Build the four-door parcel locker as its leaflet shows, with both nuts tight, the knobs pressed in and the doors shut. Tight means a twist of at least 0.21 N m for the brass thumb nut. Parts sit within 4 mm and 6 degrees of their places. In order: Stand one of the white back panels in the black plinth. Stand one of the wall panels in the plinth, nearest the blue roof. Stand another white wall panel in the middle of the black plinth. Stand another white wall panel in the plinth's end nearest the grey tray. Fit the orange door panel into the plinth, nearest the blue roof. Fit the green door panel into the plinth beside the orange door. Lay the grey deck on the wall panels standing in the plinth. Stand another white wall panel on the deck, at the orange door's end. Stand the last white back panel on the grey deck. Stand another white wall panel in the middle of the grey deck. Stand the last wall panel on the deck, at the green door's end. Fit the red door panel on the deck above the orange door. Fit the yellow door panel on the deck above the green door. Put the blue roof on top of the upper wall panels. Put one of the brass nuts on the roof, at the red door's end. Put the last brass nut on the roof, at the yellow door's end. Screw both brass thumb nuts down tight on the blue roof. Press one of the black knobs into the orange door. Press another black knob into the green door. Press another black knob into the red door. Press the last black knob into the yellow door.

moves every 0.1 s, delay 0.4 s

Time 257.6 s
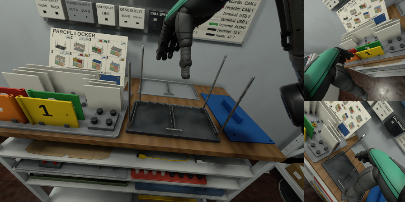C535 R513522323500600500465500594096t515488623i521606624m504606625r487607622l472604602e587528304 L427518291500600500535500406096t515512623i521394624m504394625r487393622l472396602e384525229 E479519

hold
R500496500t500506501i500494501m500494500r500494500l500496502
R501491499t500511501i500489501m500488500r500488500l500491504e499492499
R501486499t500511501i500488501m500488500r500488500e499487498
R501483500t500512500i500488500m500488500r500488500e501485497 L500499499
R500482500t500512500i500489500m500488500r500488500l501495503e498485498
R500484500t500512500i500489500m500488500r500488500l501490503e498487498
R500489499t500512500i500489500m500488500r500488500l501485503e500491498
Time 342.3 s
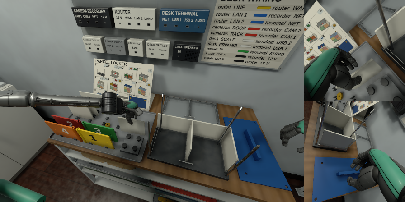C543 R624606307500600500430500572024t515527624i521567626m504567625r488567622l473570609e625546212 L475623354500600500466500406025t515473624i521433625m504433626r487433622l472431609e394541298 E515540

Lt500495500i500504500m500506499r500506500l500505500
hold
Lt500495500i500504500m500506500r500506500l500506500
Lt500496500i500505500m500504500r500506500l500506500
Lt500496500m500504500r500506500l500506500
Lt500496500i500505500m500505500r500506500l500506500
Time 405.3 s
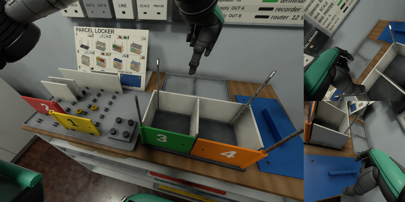C548 R620574302502600502428500569051t515501624i515592625m506543574r490540566l479539560e624537205 L528544325500600505438504422048t515495624i515408625m506457574r490460567l478461560e430517313 E515540

R488512533506493496500t500507500i500495500e496515528 L491516538508518503500t500496499i500506499m500500499r500500498l501500499
R488513533506493497500t500502500 L492514537508518503500t500499500i500503500m500499500r500500499l501500500
R488514533506493497500i500498500 L492516535507518503500t500497500
R487512533506493497500t501510498i501489498m500500498r500500498l500500498 L492514535507518502500
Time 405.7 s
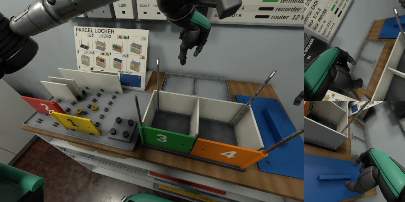C548 R616578312504600509423498563027t515517624i515575625m506543574r490540566l479539560e624543214 L525549340498599514421507439024t515479624i515424625m506457574r490460567l478461560e424523312 E515540

R487511533506493496500t500501500i500499500m500501500r499500500l500500499 L491515536507518503500t500492499i500508499m500500499r500500499l500500499
R487510533506493496500t500509498i500492498m500500499r500500499l500500499 L490514537507518503500t500501500i499500500m500500501r500500501l499500500
R487511533506493497500t499496501i499504501m500500501r500500501l500500501 L491514536508518503500t500495499i500505499m500500499r499500500l500500499
R487512532506494497500m500500501 L491515535508518503500t500503501i500498501m500500501l500500501
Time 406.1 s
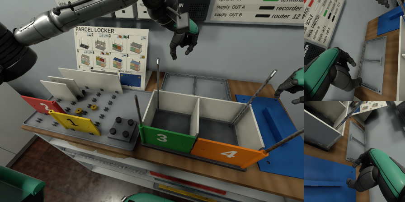C548 R611583326508598517417497555020t515522624i515571625m506543574r490540566l479539560e622549226 L522555355499597525408509461020t515478624i515428625m506456574r491460566l479461559e421528312 E515540

R488512531506494497500 L491516535508518503500
R488513531506493496500 L491517534507518503500
R488513532506493496500 L492521530507518503500t500501500e517509504
R488514532506494497500 L493526526507517503500e517510503
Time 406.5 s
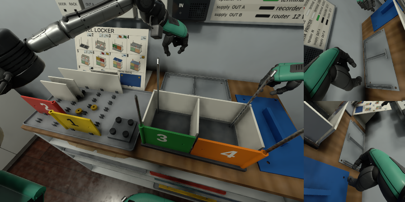C548 R606588340510596525411497546010t515529623i516565624m506543573r490540565l479539559e617554238 L519561371502594534401507486016t515475624i515431625m506456574r490460566l478461559e423533312 E515540

R489515531506494497500 L493532524506513502500e516513502
R490516529506494497500 L495541520504508501500e516517501
R490517526505494497500 L496549513
R491516522505495497500 L498553507
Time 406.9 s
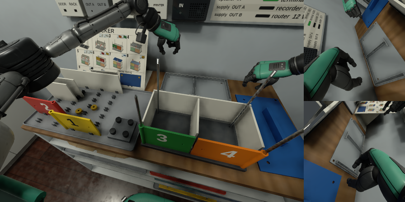C548 R601593354511593534407498537017t515524625i515569626m506544574r490540566l478539560e611557249 L516568385508591541401503512018t515476625i515430626m506457574r490460566l479461560e429538314 E515540

R494517516503497498500 L498552502
R497516511502498499500 L499545500
R497514507 L499537499
R497513504501499499500 L500530499
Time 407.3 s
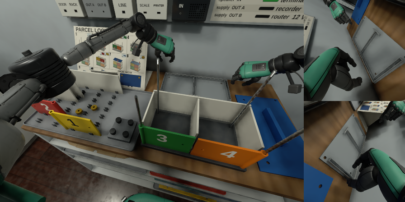C548 R597600366511590541404499529017t515524625i515569626m506544574r490540566l478539560e602557261 L514585393512589545403500525018t515477624i515430626m506457574r490460566l479461560e435544314 E515540

R499511503 L499522499
R501509502 L500515499
R500504501
hold
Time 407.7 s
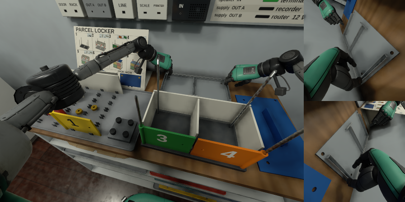C548 R595607371511589545403500525017t515524625i515569626m506544574r490540566l478539560e595558267 L513604393512589545403500525018t515477624i515430626m506457574r490460566l479461560e438553313 E515540

hold
hold
hold
R500506500t500502500i500498500 L500505500t500498500i500503500
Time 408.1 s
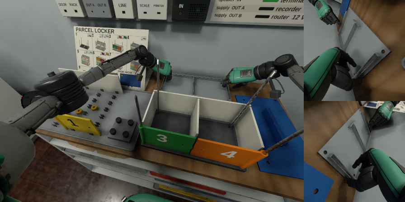C548 R595611373512588545403500525017t515524625i515569626m506544574r490540566l478539560e593558268 L513611393512588545403500525018t515477624i515430626m506457574r490460566l479461560e439556312 E515540

R499511499 L500511500t500495499i500506499
R498513499 L501514499t500498500i500502500e504502500
R499511500501500501500 L500512500500500501500e503501500
L500506500
L500502500
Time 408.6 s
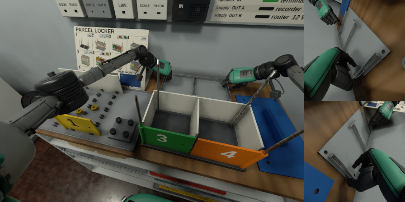C548 R595611373512588545403500525017t515524625i515569626m506544574r490540566l478539560e593558269 L513611394512588545403500525018t515476624i515430626m506457574r490460566l479461560e439557312 E515540

R500502500 L500502500
Li500499500
Rt500503500i500497500 Lt500497500i500504500
Rt500506500i500495500 Lt500495500i500506500
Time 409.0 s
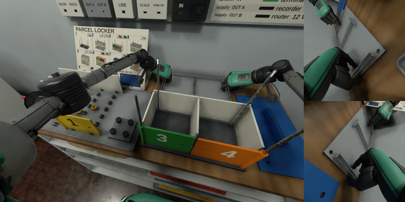C548 R594615372511588546403499525015t515526625i515568625m506544574r490540566l478539560e591560269 L514615394512588545403500525014t515474624i515433626m506457574r490460566l479461560e441557312 E515540

Lt500495500
Rt500505500i501494500 Lt500495500i501508500
Rt500505500i501493500 Lt500496500i501508500
Rt500505500i501493500 Lt500495500i501509499
R501502500t500500499i501491499 Lt499500500i502510499
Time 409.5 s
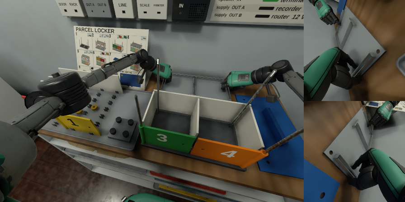C548 R594615373511588546403499525010t515529625i515566626m506544574r490540566l478539560e591560269 L514615393512588545403500525010t515471624i515435626m506457574r490460566l479461560e441557312 E515540

Ri501491499 Lt500496499i501508498
Ri501492499 Lt501487495i503515494m500500498r500499498l500500498
Rt500505499i501494498 Lt502478492i504521490m500500497r500500497l501500497
Rt501515496i502487494m500500498r500500498l501500498 Lt502476491i504523489m500500497
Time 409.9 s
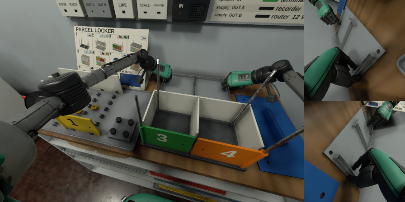C548 R594615373511588546403499525004t515533625i515561627m506544574r490540566l478539560e591560269 L514615394512588545403500525003t515467625i516442626m506457574r490460566l479461560e441557312 E515540

Rt502523493i504480491m500500497r500500497 Li504524489m500500497r500500497l501499497
Rt502524491i504477490m500500497l501500497 Lm500500497r500500497
R500501499m500500497r500500497 L499502499m500500497l501499498
R500497499499500499500m500500497r500500497l501500497 L499497499m500500497r500499497l500500498
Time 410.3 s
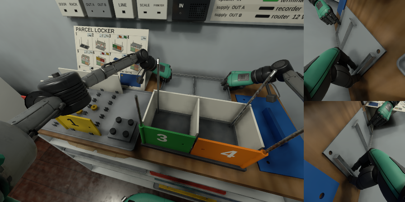C548 R594615373511588546403499525003t515532624i516557626m506544574r490540566l478539560e591560269 L514615393512588545403500525001t515466624i516444626m506456572r490460563l479461557e441557312 E515540

R500490499m500500497r500500497 L500490499
R499479497i503477489m500500497r500500497l500500498 L500480498m500500497r500499497l500500498
R498470493m500500497r500500497l500500498e519495486 L499470495
R497465486500501500500t501518493i502480491m500500497l500500498 L497465488m500500497r500499498l500499498
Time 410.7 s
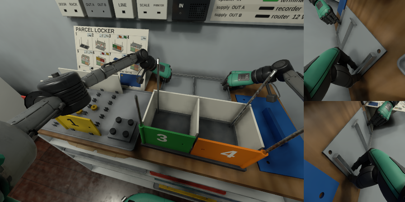C548 R594615372511588546403499525001t516534624i518556626m506544570r490540562l479539557e592560269 L514615393512588545403500525001t516466624i517444626m506456568r490460561l479460555e441557312 E515540

R496461480t502516494i503483493m500500497r500501498l500501498 L495461483
R494460474t500519493i500481491m500500497 L492460478
R493459471t497523492i496479490m500501498l500501499 L491459475t502478491m500499499r500499499l500499499e468482496
R492458470500500500500t502522491i502477489r499501499l500501499 L490459471499501500500e469481494
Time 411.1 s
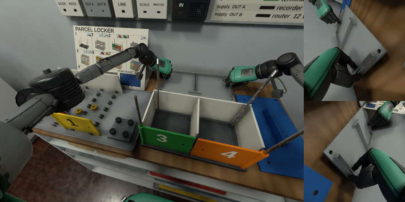C548 R594607370512588545403500525001t515534624i516556626m506544566r491540559l479539554e596559265 L513607392511588545403500525001t516466624i518444626m506456565r490459557l479460552e437555312 E515540

R492457470t504522492 L490459470e472482493
R493456470r499501499l500501499 L491458472e476483493
R494455472 L492457475e480483494
R495454478 L494454480e487484496
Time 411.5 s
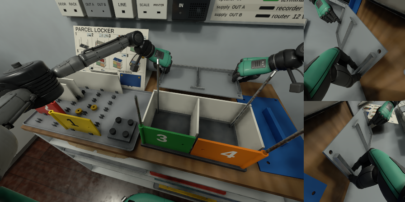C548 R591591360512588546404500526001t514535624i516556626m506545563r491541557l479541552e607558254 L511591383511588546403500525001t517466624i518444626m506456563r490458556l478459551e425549311 E515540

R497452484t502521492r500502499 L495452484e492482498
R498450490500501500500 L496450489e498482500
R498449494 L497449493e501480501
R499447496 L499448497
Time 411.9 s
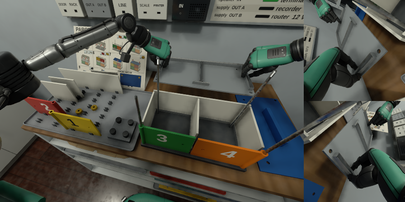C548 R588574349512588546404500526001t516535624i519557626m506545563r490542556l478542551e614553245 L508574372512588545403500526001t517466624i518444626m506455563r490458556l478458551e415542309 E515540

R499448495 L500450497
R497456485 L498458486
R493467472 L493468472
R489482460e513495474 L489482459
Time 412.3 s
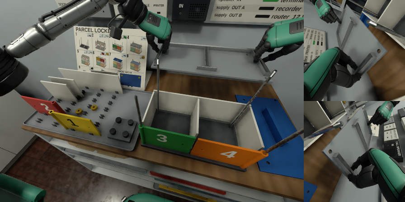C548 R586554345513588546404500527001t516535624i519557626m506545563r490543556l478542551e616547245 L506554368512589545403500526001t517466624i518444626m506455563r490458556l478458551e413535308 E515540

R486493453t503521492i501476489e515498466 L487493452
R486500450e515500460 L486500450
R486503451e513498458 L486501452
R487502453 L486501454
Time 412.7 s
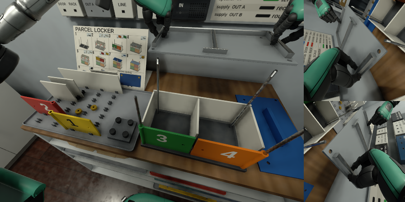C548 R585538337513588546404500527001t516535624i519557626m506545563r490543556l478542551e616541245 L505539360512589545403500526001t517466624i518444626m506455563r490457556l478458551e413528308 E515540

R489501455 L487501456
R490500460 L489500461e481498483
R492500468 L491499468e485495485
R494500477 L493499476e489498489
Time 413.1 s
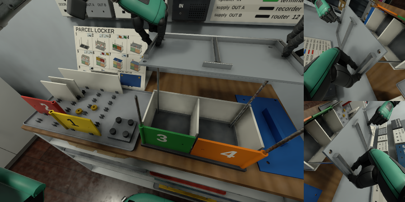C548 R579539318513588546404500527001t516535624i518557626m506545563r490543556l478542551e622540230 L499539341512588545403500526001t517466624i518444626m506455563r490457556l478458551e401529301 E515540

R496499484 L496500483e493499493
R498500492t504521491 L498501491
hold
hold
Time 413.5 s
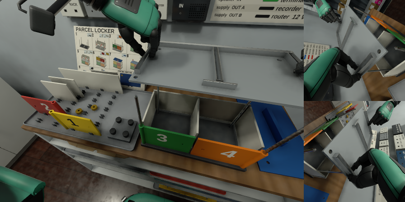C548 R575539304513588546404500527001t516535624i518557626m506545563r490543556l478542551e625537215 L495539327512588545403500526001t517466624i518444626m506455563r490457556l478458551e393528294 E515540

hold
hold
R500501500501499500500 L499501499501500500500
R500503501 L499502500502500500500
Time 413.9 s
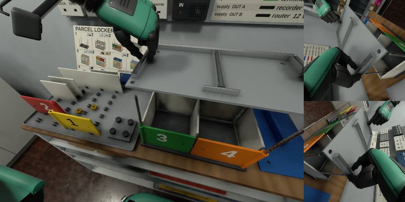C548 R574538300513588546404500527001t517535624i518556626m506545563r490543556l478542551e625535209 L494539323512589545403500526001t517466624i518444626m506455563r490457556l478458551e391527292 E515540

R500504501502500499500 L500503500502500500500t503478491
R500503501 L500503500502500500500
R500504500501500500500 L500504499
R500504500 L500505499
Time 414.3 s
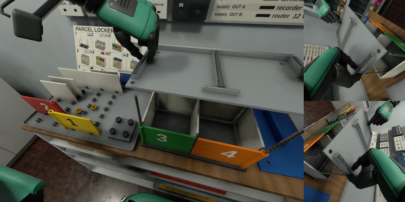C548 R574539301512588546404499526001t517535624i518556626m506545563r490543556l478542551e625535209 L494539323512588545403500526001t517466624i518444626m506455563r490457556l478458551e391527292 E515540

R500505500 L499505499
R500504500 L499504499
R500505499 L500504500
R500505499 L500504500
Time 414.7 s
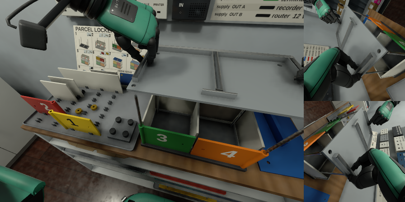C548 R574541301512587547404499526001t517534624i518556626m506545563r490543556l478542551e625534208 L494541323512587547403500526001t517466624i518444626m506455563r490457556l478458551e390528291 E515540

R500505500 L499505500
R500504500 L499505499
R500505500t505522492i503477490 L499505499
R500505500 L500504499
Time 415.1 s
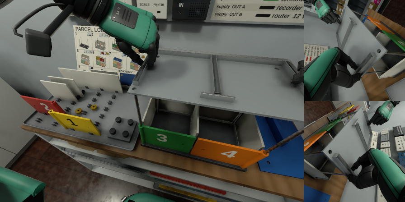C548 R574543301512587548404499526001t517534624i518556626m506545563r490543556l478542551e625534206 L494543323512587547403500526001t517466624i518444626m506455563r490457556l478458551e390529290 E515540

R501505500 L500504500
R501505501i504478490 L500505500
R501505501 L500505500
R500504500 L500505500
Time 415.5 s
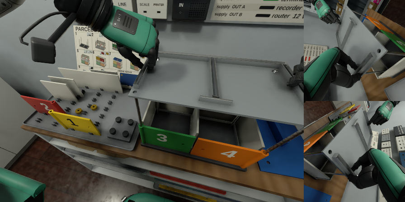C548 R574546301512587547404499526001t516534624i516556626m506545563r490543556l478542551e625534205 L494545323512587547403500526001t517466624i518444626m506455563r490457556l478458551e389529290 E515540

R500503500
hold
hold
hold
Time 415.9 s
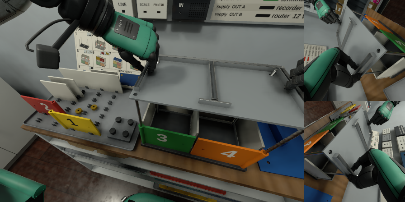C548 R574548301512587547404499526001t517534624i518556626m506545563r490543556l478542551e624533204 L494547323512587547403500526001t517466624i518444626m506455563r490457556l478458551e389530289 E515540

R500504499 L500505500
R500510499 L500511500
R500517500 L499518499
R500520500 L499521499
R500526499 L499527499
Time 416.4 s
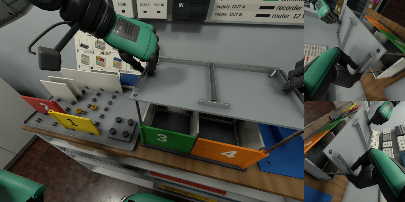C548 R574548301512587548404499526001t517534624i518556626m506545563r490543556l478542551e624533203 L494548323512587547403500526001t517466624i518444626m506455563r490457556l478458551e389530289 E515540

R501530499 L500530500
R501533499 L500532499
R501533499 L500532499
R500530499 L499529499
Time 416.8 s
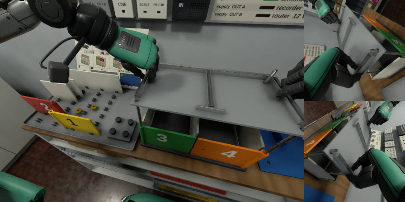C548 R574555302512587547404499526001t517534624i518556626m506545563r490543556l478542551e624532201 L494555323512587547403500526001t517466624i518444626m506455563r490457556l478458551e387532288 E515540

R500525499 L499525499
R500518499 L500518499
R500512500 L500513499
R500508500 L500508500
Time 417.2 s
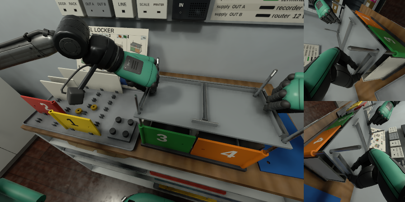C548 R574568301512587548404499526001t517534624i518556626m506545563r490543556l478542551e623531198 L494568323512587547403500526001t517466624i518444626m506455563r490457556l478458551e386536286 E515540

R500506500 L500507500
R500506499 L500506500
R500505500 L500505500
R500503500
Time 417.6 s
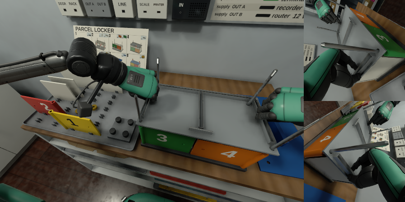C548 R574576301512587548404499526001t518534624i518556626m506545563r490543556l478542551e623531197 L494576323512587547403500526001t517466624i518444626m506455563r490457556l478458551e386538285 E515540

hold
L500500499
hold
hold
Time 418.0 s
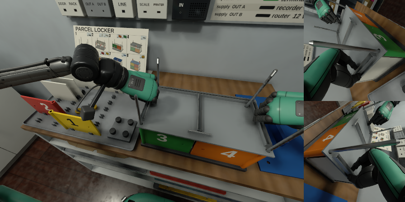C548 R574579301512587548404499526001t518534624i518556626m506545563r490543556l478542551e623531197 L494579323512587547403500526001t517466624i518444626m506455563r490457556l478458551e386538285 E515540

R500499500
hold
hold
hold
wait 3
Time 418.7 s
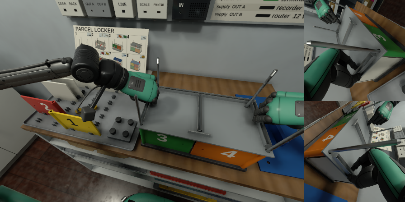C548 R574579301512587548404499526001t517534624i518556626m506545563r490543556l478542551e623531198 L494580323512587547403500526002t517466624i517444626m506455563r490457556l478458551e386539285 E515540

hold
Rt503521492 Lt503479492
Rt501510497i500489496 L500500500t501490497i500511496
Rt500499500i500501500 Lt500501500i500499500
hold
Rt501499500i501502500 Lt501501500i501498500
R500500500t500498500i500502500 Lt500501500i500498500
Rt500497500i500503500 Lt500503500i500497500
Rt499492500i499509500m500499505r500499502l500499501 Lt499509500i499488500m500499503r500502503l500501501
Rt498493500i498509499m500498507r500498506l501498505 Li498486499m500500505r500502506l501502505
Rt498496500m500498508r500498504l500498504 Lt498504500i497486499m500501508r500502506l501501504
Rm500500506r500499507l501498504 Li498495499m500502507r500500503l501501506
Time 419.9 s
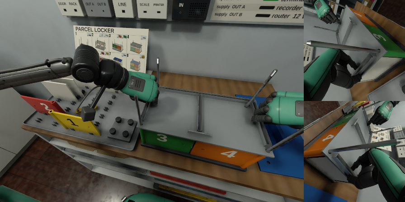C548 R574579302512587548404499526005t518531624i518559626m506545563r490543556l478542551e623531198 L494580323512587547403500526005t517469624i518442626m506455563r490457556l478458551e386539285 E515540

Ri499501500r500499505l500499504 Lt499499500i499502500m500501505r500500502
Rr500499505l501500504 Lm500500502r500500502l500501504
Rm500500502r500500502 Lm500500502l500500502
Rr500500501 Li500502500r500500502l500500501
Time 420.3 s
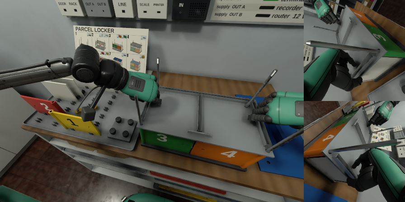C548 R574579301512587548404499526015t516525625i516568625m506543571r490541560l478540555e623531198 L494580323512587547403499526020t516476624i515427625m506456570r490460562l479460555e386539285 E515540

Lr500500502
hold
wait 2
R500496500 L499496500
R500491500 L499490500
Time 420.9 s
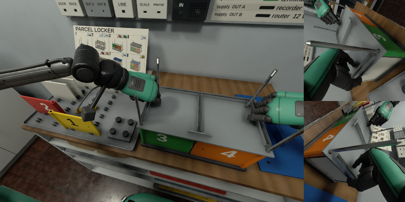C548 R574579301512587548404499526016t515525625i515569625m506543574r490540566l479539559e623531197 L494580323512587547403499526017t515476624i515430625m506457574r490460565l478461559e386539285 E515540

R502482500 L497481500
R505475499 L494473501
R518475496 L482473505
R535482490 L465480510
R548489487 L451488513
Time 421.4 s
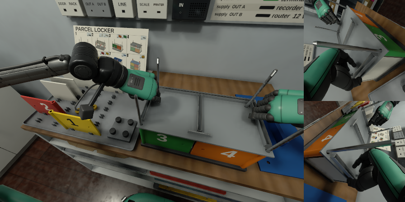C548 R574577301512587548404499526016t515525625i515569625m506543574r490540566l479539559e623531197 L494577323512587547403499526017t515476624i515431625m506457574r490460566l478461559e385538285 E515540

R553493486 L446492514
R550496489498502501500 L450494513498497500500
R542498494495505502500 L458496512496493499500
R531500499492509504500 L467498511494488499500
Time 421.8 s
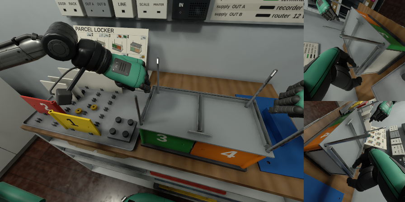C548 R584568299512587548404499526016t515525625i515569625m506543574r490540566l479539559e622526193 L484568326512587547403500526017t515476624i515431625m506457574r490460566l478461559e381535279 E515540

R523501501489512506500 L474499510492485498500
R518501502488513506500 L478499508491483498500
R517501503488514506500 L478499507491482498500
R517501503488514506500 L478499507492482498500
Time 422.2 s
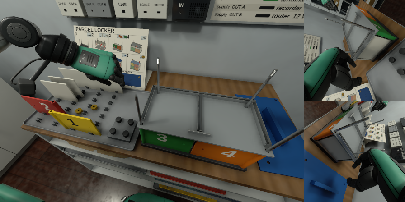C548 R603567295512589544405498531016t515525625i515569625m506543574r490540566l479539559e619521186 L465566331511589545402502520017t515476624i515431625m506457574r490460566l478461559e375531264 E515540

R517502503488514507500 L479499508492483498500
R517503503488513506500 L479499509491483498500
R516503503489512506500 L478499509491483498500e498502494
R514503503490511505500 L478498510492482498500
